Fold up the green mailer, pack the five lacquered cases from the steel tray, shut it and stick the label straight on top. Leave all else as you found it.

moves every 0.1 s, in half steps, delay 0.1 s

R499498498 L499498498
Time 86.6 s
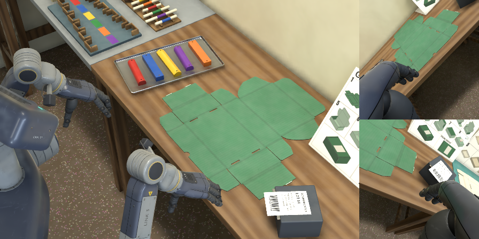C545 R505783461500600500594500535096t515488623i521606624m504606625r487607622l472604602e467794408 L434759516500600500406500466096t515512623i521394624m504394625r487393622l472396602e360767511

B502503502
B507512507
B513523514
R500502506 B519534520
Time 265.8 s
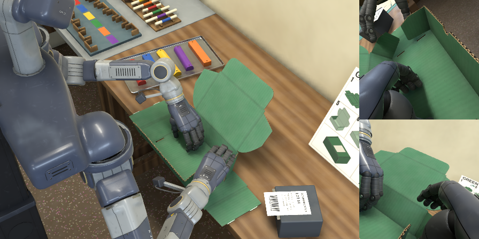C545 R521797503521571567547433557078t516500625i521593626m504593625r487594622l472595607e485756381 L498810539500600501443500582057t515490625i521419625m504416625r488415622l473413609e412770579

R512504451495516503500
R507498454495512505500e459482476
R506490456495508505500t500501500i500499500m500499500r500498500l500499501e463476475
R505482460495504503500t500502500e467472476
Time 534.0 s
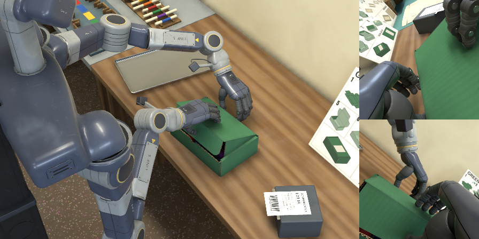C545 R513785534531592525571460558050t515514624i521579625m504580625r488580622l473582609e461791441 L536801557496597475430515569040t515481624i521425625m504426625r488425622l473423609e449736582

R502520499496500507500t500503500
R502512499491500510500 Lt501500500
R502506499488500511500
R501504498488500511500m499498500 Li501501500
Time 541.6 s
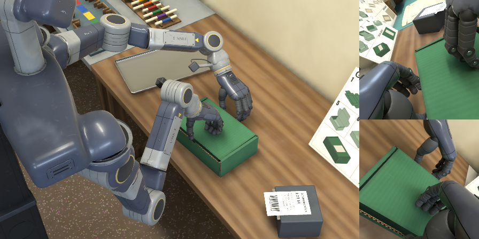C545 R511793533492599493577511563051t515514624i521580626m504580625r488580622l473582609e473786462 L536801557496597475430515570040t515481625i521426625m504426625r488425622l473423609e448736582

R498492499
R500488500
R501488498
R499488498
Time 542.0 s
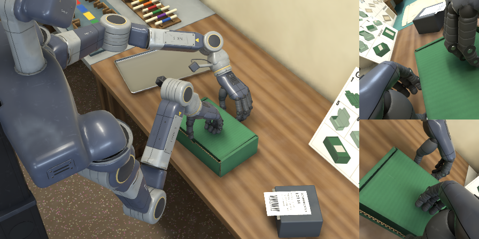C545 R511792533491599493577511563050t515514624i521580626m504580625r488580622l473582609e473786463 L536801557496597475430515570040t515481625i521426625m504426625r488425622l473423609e448736582

R499490498
hold
hold
hold
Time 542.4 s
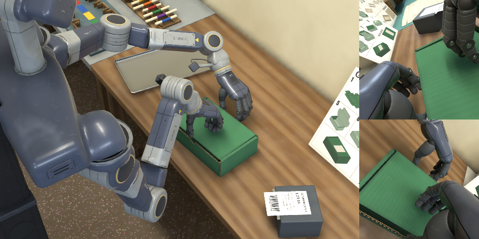C545 R511790533491599493577511563050t515514624i521580626m504580625r488580622l473582609e474785464 L536801557496597475430515570040t515481625i521426625m504426625r488425622l473423609e448736582

R500488492504502495500
R504478485505504491500t500501500i500499499r500499500
R507470475506508485500m500499500
R510468465508510479500m500499500l500499500
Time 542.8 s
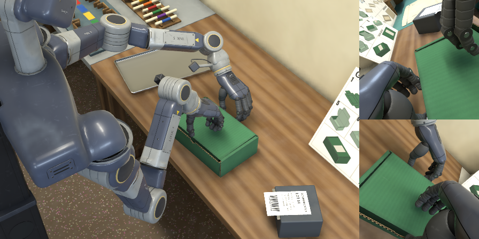C545 R512788531495600495578507562050t515514624i521579626m504580625r488580622l473582609e474786463 L536801557496597475430515570040t515481625i521426625m504426625r488425622l473423609e448736582

R513472460510510474500t500505500i500497500r500499500
R515480454510510472500t500502500i500499500m500498500r500498500l500498500
R515488448510512472500t500507499i500497500
R516494444510512472500t500499500i500499500m500498500r500498500l500498500
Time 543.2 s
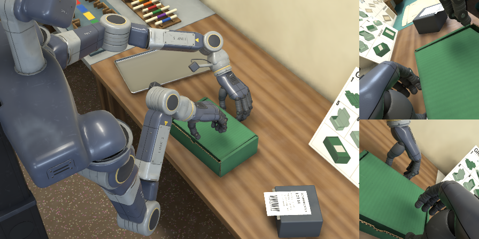C545 R516782522516599502583486555045t515517624i521577625m504578625r488578622l473580609e470789455 L536801557496597475430515570040t515481625i521426625m504426625r488425622l473423609e448736582

R516496442510512472500t500504500i500498500
R514498442510512472500t500498500i500501500r500498500l500498500
R515500440510512472500t500504500i500498500m500499500
R515500440510514472500t500499500i500501500m500501500r500498500l500498500
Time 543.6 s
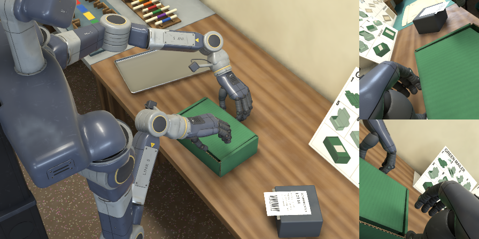C545 R520781510537593507582464545042t515520624i521576625m504577625r488576622l473579609e460791439 L536801557496597475430515570040t515481625i521426625m504426625r488425622l473423609e448736582

R517500440512514472500t500505500i500498500m500499500
R518500443513512470500t500499500m500497500r500498500l500498500
R520502445511512470500t500505499i500497500m500498500
R519504447510512472500t500499500m500497500
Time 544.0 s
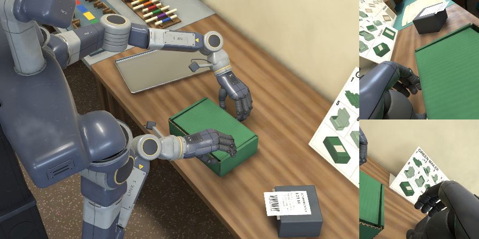C545 R525780497557582510575444534038t515522624i521574625m504575625r488574622l473577609e447788420 L536801557496597475430515570040t515481625i521426625m504426625r488425622l473423609e449737582

R519510449510512472500t500504500m500499500
R520516452510512472500t501509499i500496500m500498500r500498500l499498500 Lt500500499
R521522454510512472500t500502500i500499500m500499500
R521526456513512470500t500507499i500495500m500497500l500498500
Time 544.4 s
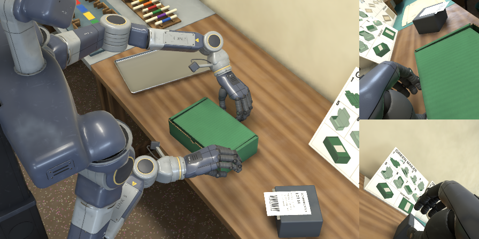C545 R530782487572569509566429524032t515526624i521572625m504573625r488573622l473576609e437781408 L536801557496597475430515570040t515481625i521426625m504426625r488425622l473423609e449737582

R521528456513512470500t499494501i500501500m500498500
R521530456512512472500t499496501i500500501m500498500r500499500l500498500
R525530455512514472500i500501500
R527530458510512472500t500499500m500501500r500498500l500498500
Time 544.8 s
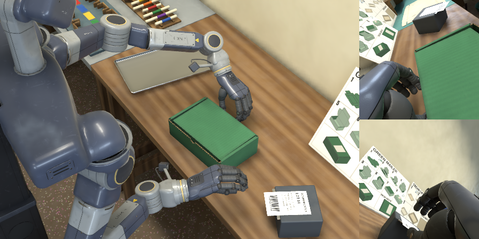C545 R536788476587549507548413511031t515525624i521571626m504571625r488572622l473573609e435778404 L536801557496597475430515570040t515481624i521426625m504426625r488425622l473423609e449737582

R531526465510510474500i500499500m500499500
R535522472508508479500i500501500m500501500r500498500l500498500
R535518481506508485500t501506499i500497500m500498500l500499500
R529514487505506489500t500501500i500498500m500498500
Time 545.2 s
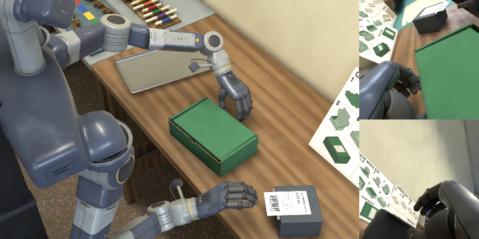C545 R543793469595532503532405503031t515525624i521570625m504571625r488570622l473571609e439781406 L536801557496597475430515570040t515481624i521426625m504426625r488425622l473423609e449737582

R514506494t501507498i500495499
Rt500498501i500501500
R498500499i500501500
hold
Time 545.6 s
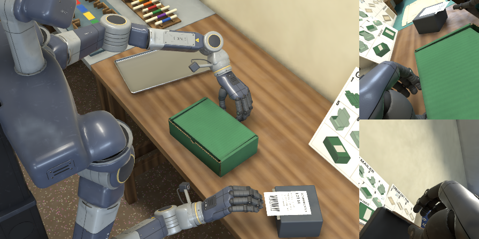C545 R546795468596529501529404501023t516529623i521566625m504568625r488569622l473571609e441783409 L536801557496597475430515570040t515481624i521426625m504426625r488425622l473423609e449737582

hold
R504498499
R511498499
R517500499
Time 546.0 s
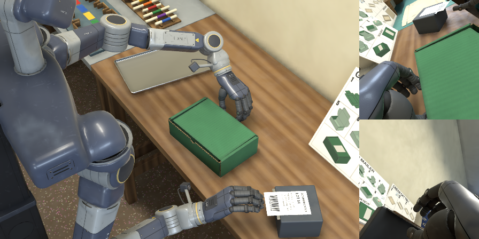C545 R547795468596529501529404501028t515526625i521568625m504568625r488569622l473571609e441783410 L536801557496597475430515570040t515481624i521426625m504426625r488425622l473423609e449737582

R521502498t500502500i500498500m500498500r500498500l500498500
R525502499t500506499m500499500
R523500500t500504500i500498500m500497500r500496500l500497500
R518500501t500504500i500496500m500496500r500495500l500495500
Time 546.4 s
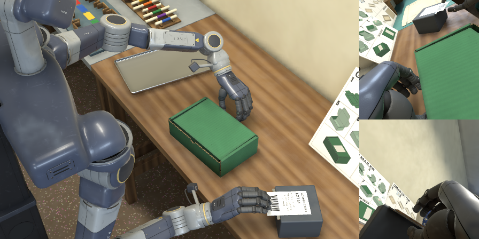C545 R552795468596529501529404501024t515527625i521567625m504567625r488568622l473570609e443784412 L536801557496597475430515570040t515481624i521426625m504426625r488425622l473423609e449737582

R513498499i500496500m500496500
R506500500t500505499i500498500m500499500
Rt500501500i500499500m500498500
Rt500505499i500498500
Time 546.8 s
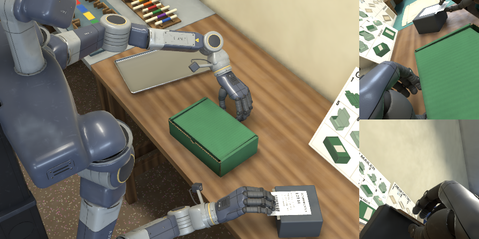C545 R555795468596529501529404501016t515532624i521563625m504563625r488563622l473565609e444785414 L536801557496597475430515570040t515481624i521426625m504426625r488425622l473423609e449737582

Rt500501500m500497500r500496500l500496500
Rt500503500i500496500m500495500r500495500l500495500
Rt500498500i500499500m500501500
Rt500505499i500497500m500499500
Rt500501500m500498500
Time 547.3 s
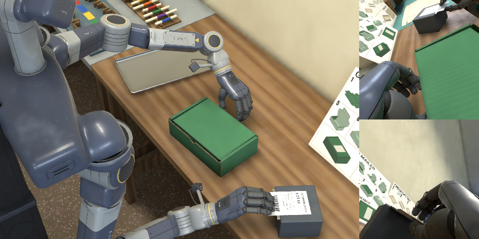C545 R555795468596529501529404501010t515535624i521560625m504560625r488558622l473560609e444785414 L536801557496597475430515570040t515481624i521426625m504426625r488425622l473423609e449737582

R498498499t500504499i500498499m500498499
Rt501509497i500495498m500496499
Rt500501500i500499500m500499500
Rt500504499i500497500m500499500
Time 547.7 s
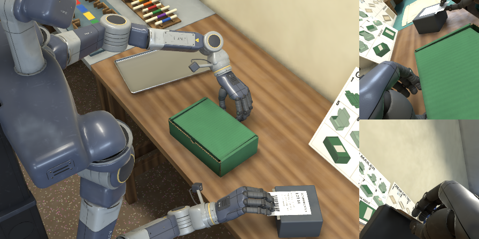C545 R555795468596529501529404501003t516539623i521557624m504558624r488558622l473560609e444785414 L536801557496597475430515570040t515481624i521426625m504426625r488425622l473423609e449737582

Rt501508497i499494498m500498499r500496500l500496500
Rt501511496m500497499
Rt501511496i499493498m500497499r500496500l500495500
Rr500497499
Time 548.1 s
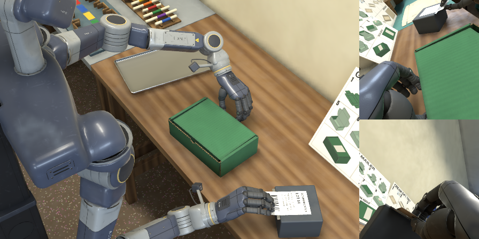C545 R555795468596529501529404501000t516542622i521555624m504556624r488556622l473557609e444785414 L536801557496597475430515570040t515481624i521426625m504426625r488425622l473423609e449737582

Rr500497498
Ri500492497m500497499r500496498
Rr500497499l500499500
Rt501510496r500498499
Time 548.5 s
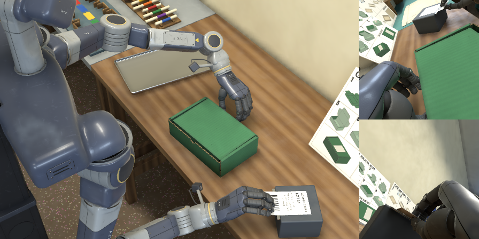C545 R555795468596529501529404501000t516543622i520555625m504556624r487555621l473554609e444785414 L536801557496597475430515570040t515481624i521426625m504426625r488425622l473423609e449737582

hold
hold
R498496499
R498492499
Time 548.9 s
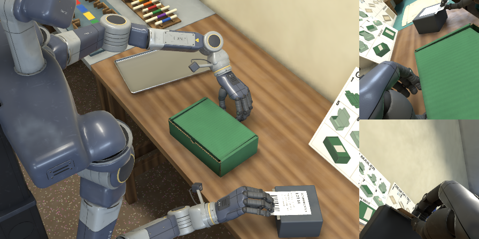C545 R555795468596529501529404501000t516543622i521555625m504555624r487554621l473554609e444785414 L536801557496597475430515570040t515481624i521426625m504426625r488425622l473423609e449737582

R499488498
R499484498
R498480499
R498478499
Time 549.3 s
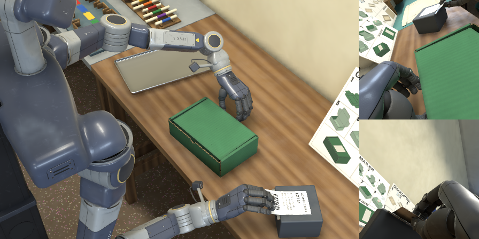C545 R555793468596529501529404501000t516543622i521554625m504555624r487554621l473554609e444785414 L537801557496597475430515570040t515481624i521426625m504426625r488425622l473423609e449737582

R496480499
R496482499m500497499
R498486499
R500490500
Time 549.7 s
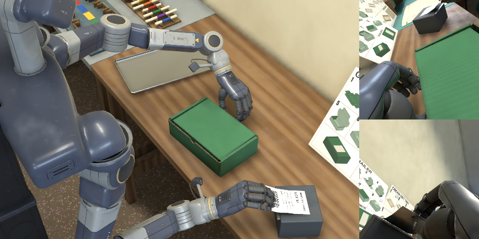C545 R555789468596529501529404501000t516544622i521554625m504555624r487553621l473554609e443785413 L536801557496597475430515570040t515481624i521426625m504426625r488425622l473423609e449737582

hold
R498496499
hold
hold
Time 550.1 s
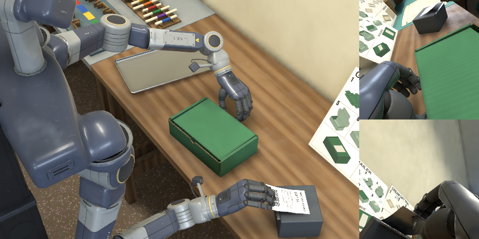C545 R556788468596529501529404501000t516544622i521554625m504555624r487553621l473554609e443785413 L536801557496597475430515570040t515481624i521426625m504426625r488425622l473423609e449737582

R496488499501500498500
R496478499501498496500
R494468500501496496500
R491460504499496496500
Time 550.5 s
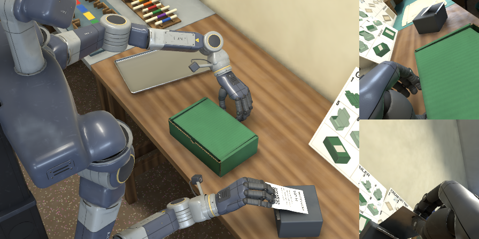C545 R555785468596528502528404501000t516544622i521554625m504555624r487553621l473554609e442784413 L536801557496597475430515570040t515481624i521426625m504426625r488425622l473423609e449737582

R487458509500496494500
R486462513500494494500
R483468516502490494500
R480474519502488494500
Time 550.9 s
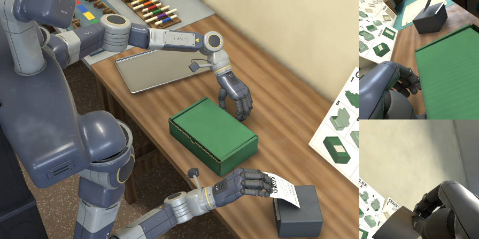C545 R553776470597524506524403502000t516544622i521554625m504555624r487553621l473554609e442783411 L536801557496597475430515570040t515481624i521426625m504426625r488425622l473423609e449737582

R476478525502488494500
R475480530501486496500
R471482536501486496500
R468484539502486494500
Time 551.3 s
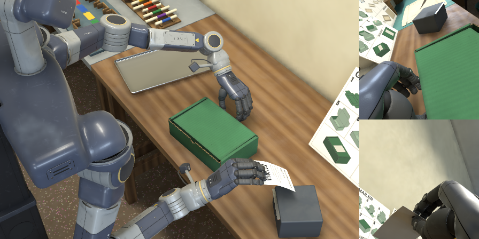C545 R548772477596521516521402503000t516544622i521554625m504555624r487553621l473554609e442782408 L536801557496597475430515570040t515481624i521426625m504426625r488425622l473423609e449737582

R469488537501488496500
R471494536501490496500
R475496530501492496500
R481498524501494498500
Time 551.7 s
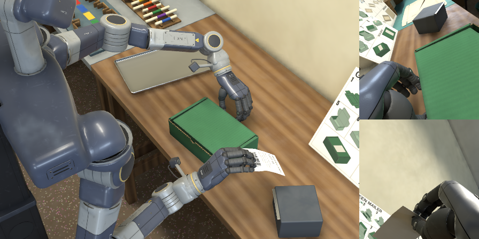C545 R542770485595518524517402504000t516544622i521554625m504555624r487553621l473554609e444782407 L536801557496597475430515570040t515481624i521426625m504426625r488425622l473423609e449737582

R490498512
hold
hold
R494500507500498500500 L500496500
R491500516500496500500 L504492501502500499500m500499500r500501500l500501500
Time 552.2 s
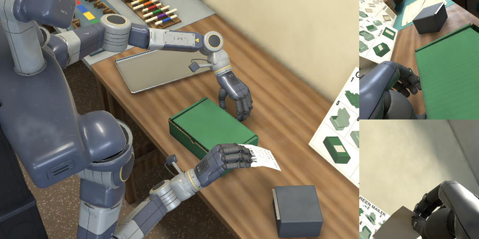C545 R540769488595517526517401504000t516544622i521554625m504555624r487553621l473554609e445783407 L536801557496597475430515570040t515481624i521426625m504426625r488425622l473423609e449737582

R489500526500494500500 L507488504505498497500t500496500i500503500m500501500
R484500535500492500500 L509486505507498498500t500499500i500501500
R482502541500490500500 L511484505507500496500t500494500i500503500
R482502543500488500500 L510484503507500496500t500501500i501500500m500499500r500501500l500501500
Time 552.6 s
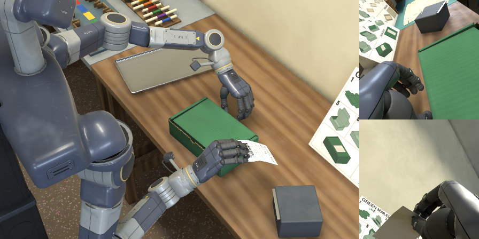C545 R538770494594517530517402505000t516544622i521554625m504555624r487553621l473554609e446784409 L538799558498597478429514569037t515479624i521428625m504426625r488426622l473424609e449735582

R479504544500488500500 L504484499509498496500t500497500i500502500m499500500
R477504545500490500500 L501482496509498496500t500501500i501500500m500499500r500501500l500501500
R477504543500490500500 L500480494509498496500i500499500m500501500
R478504540500488500500t500509497m501496498 L500482494509500496500t500502500i500499500m500499500r500501500l500501500
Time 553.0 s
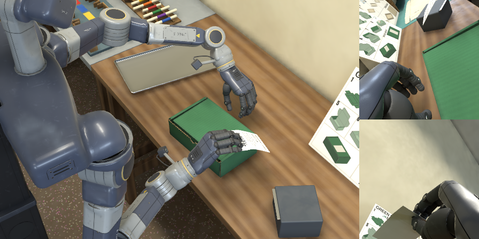C545 R535770503591517537516402506000t516544622i521554625m504555624r487553621l473554609e449785412 L540796558500599483429512570035t515478624i521429625m504426625r488426622l473424609e449732583

R477506539500488500500 L500482492508500494500t500497500i500502500m500501500
R477506539500490500500 L500482492508498494500t500500501i500501500m500502500r500501500l500501500
R477506539501490498500 L498484491509498496500t500494499i500503499m500502500
R477506539501488498500 L499482489509500496500t500501500i499500500m500502500r500501500l500501500
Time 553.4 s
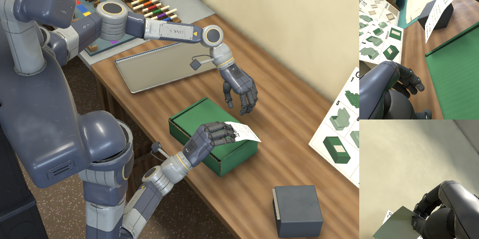C545 R530772512588518544516402508000t515544622i521554625m505555624r487553621l473554609e451787415 L541793557504599490429510570034t515477624i521429625m504426625r488427621l473425609e447728586

R477510539500488500500 L501482488507500496500t500501500i500499500
R477514537499486502500 L499482487507498496500m500499501r500501500l500501500
R477516537500486500500 L497484487509498496500t500496500i500501500m500500501l500501500
R478520535500486500500 L497484487509498496500t500499500m500502500r500501500l500502500
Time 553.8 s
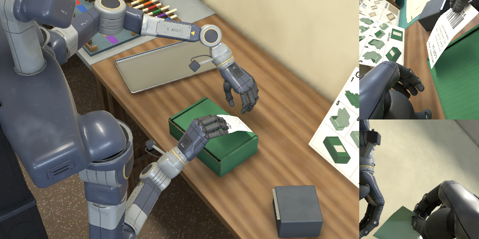C545 R525774523583517553515401509000t515544622i521554625m505555624r487553621l473554609e453788419 L541789555507600497429507570033t515477624i521429625m504428625r488428621l473426609e446724587

R478520533500488500500 L498484485507500496500t500494499i500503500l500501500
R482518528500490500500 L497488487505500497500t500501500i500499500m500501499r500501500l500501500
R486514521500492500500 L497490489505500497500i500500501m500501500
R490512514500494500500 L496492491504500499500
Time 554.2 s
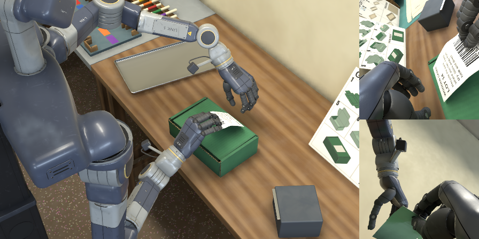C545 R520779531578517560514401510000t515544622i521554625m505555624r487553621l473554609e455789422 L541786553510599503428505570027t515473624i521431625m504430625r488429621l473427609e445719588

R492506506500496500500 Li500501500
hold
hold
hold
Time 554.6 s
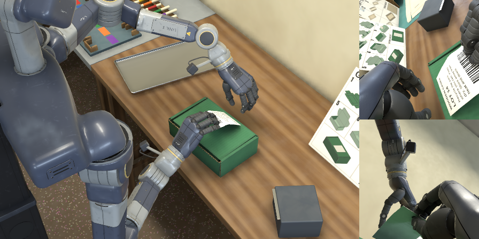C545 R519780533577517562513401511000t515544622i521554625m505555624r487553621l473554609e455789423 L541785552510599504428504570029t515475624i521431625m504431625r488430621l473428609e446717588

R499502498
R499508498
R499512498
R498512499
R498512499498502501500
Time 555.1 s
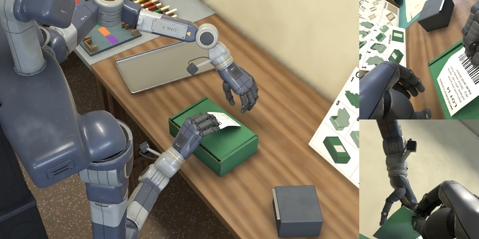C545 R519782533577517562513401511000t515544622i521554625m505555624r487553621l473554609e455789423 L541785552510599504428504570029t515475624i521431625m504431625r488430621l473428609e446718588

R497510497496502505500
R495508496496500507500
R495506496494500507500
R495504495494500507500t501509497i500492497l500499500
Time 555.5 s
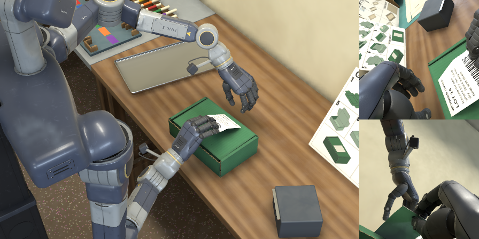C545 R519784532577520561516402512000t515544622i521554625m505555624r487553621l473554609e455789423 L541785552510599504428504570029t515475624i521431625m504431625r488430621l473428609e446718588

R495504495494500507500
R495504496494500507500
R495504496494500507500
R497504497494500507500
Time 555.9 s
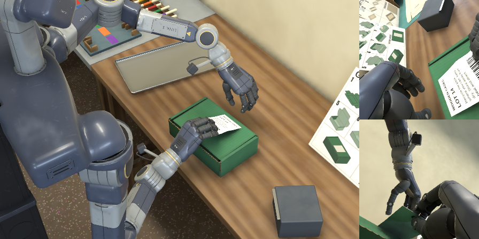C545 R518786532575528560522404517000t516544623i522554625m505555624r487553621l473553609e455789421 L541785552510599504428504570029t515475624i521431625m504431625r488430621l473428609e446718588

R497504497495500505500
R497502497496500505500
R499502498496500505500
R499502498496500505500
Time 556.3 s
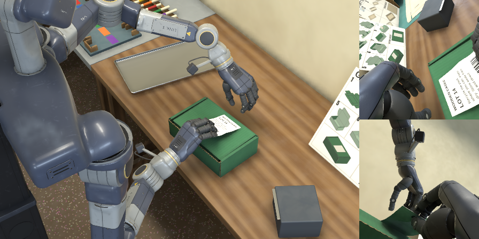C545 R517788531574534559526406521000t516544623i522554625m505555624r487553621l473553609e454788419 L541785552510599504428504570029t515475624i521431625m504431625r488430621l473428609e446718588

hold
hold
hold
L497498495
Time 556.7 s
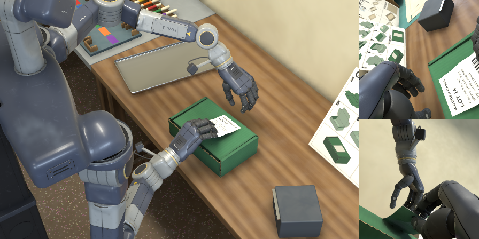C545 R517788531573536558528407523000t516544623i522554625m505555624r487553621l473553609e454788419 L541785552510599504428504570029t515475624i521431625m504431625r488430621l473428609e446718588

L494500492
Rt502509496m500495498 L491502489
L487504486
L487506486502500501500
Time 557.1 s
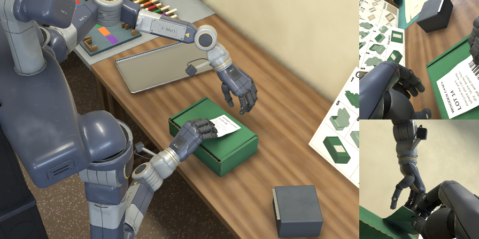C545 R517788531573536558528407523000t516544622i522554625m505555624r487553621l473553609e454788419 L540786550510599504428504570029t515475624i521431625m504431625r488430621l473428609e445717588

L487510486
L487510486
L487510486
L489510488
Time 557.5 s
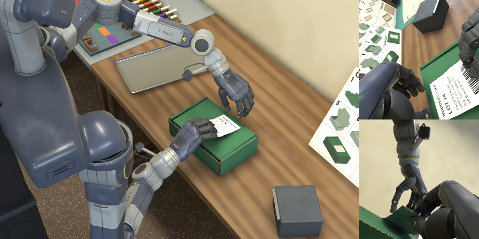C545 R517788531573536558528407523000t516544622i522554625m505554624r487553621l473553609e454788419 L537787548510599505428504570029t515475624i521431625m504431625r488430621l473428609e445716589

L489512488502500501500
L491514489
L493516490
L493516494499498502500
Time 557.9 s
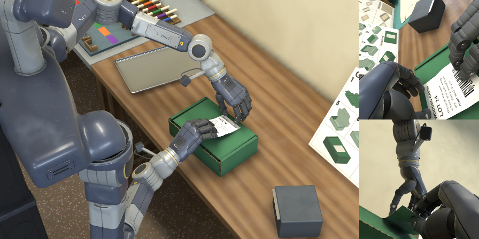C545 R517788531573536558528407523000t516544622i522554625m505554624r487553621l473553609e454788419 L535791546510599506428503570029t515475624i521431625m504431625r488430621l473428609e444716589

L497514497
L499510498502500501500
L496510499
hold
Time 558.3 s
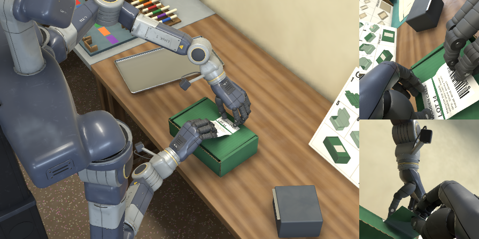C545 R517788531573536558528407523000t516543622i522554625m505554624r487553621l473553609e454788419 L535793545509599506428502569030t515476624i521431625m504431625r488430621l473428609e445717588

Lt500500501
hold
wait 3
R500496500t501505498i499496498m500498499
R502492501t499500500i500499500m500499500
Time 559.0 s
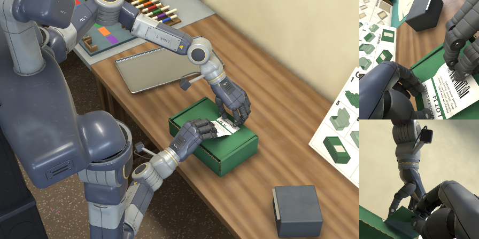C545 R517788531573536558528407523000t516543622i522554625m505554624r487553621l473553609e454788419 L535793545509599507428502569029t515475625i521431625m504431625r488430621l473428609e445717588

R502488501t500498500i500502500m500502500r500502500l500502500 Lt500501500
R500488500t500497500i500503500m500503500r500503500l500503500
R497494497t500497500i500504500m500505500r500505500l500505500
R492498492t500494500i500506500m500506500r500508500l499509500
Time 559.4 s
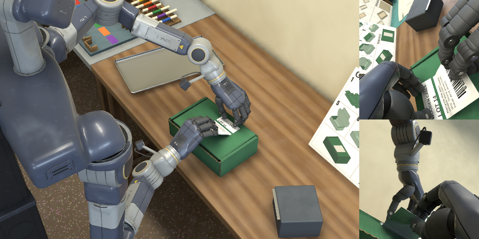C545 R518786531573536558528407523002t516539623i521556625m505557624r487555621l473555609e454788419 L535793545509599507428501569029t515475624i521431625m504431625r488430621l473428609e445717588

R487500488t499493501i500506501m500505501r500508501l500509500 Lt500501500
R483500485t498494501l500507500
R482500484t498497500m500502501l500504500 Li500499500
R480500482t498499499
